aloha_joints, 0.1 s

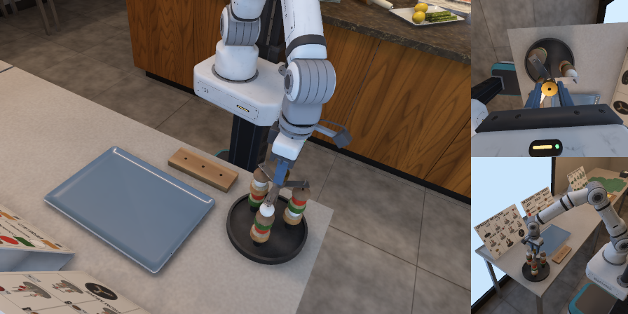R joints -45 30 96 0 54 -55, 456 389 210, 0 0 -100, 99 16 0, 32. Torso joints 522. Base. Camera 931 534 708, -63 -35 -70, -57 82 10
[-0.777, 0.527, 1.670, -0.002, 0.946, -0.954, 0.29, 0.522, 0.000, 0.000, 0.000]

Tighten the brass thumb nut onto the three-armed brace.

[-0.778, 0.529, 1.670, -0.001, 0.944, -0.604, 0.25, 0.522, 0.000, 0.000, 0.000]
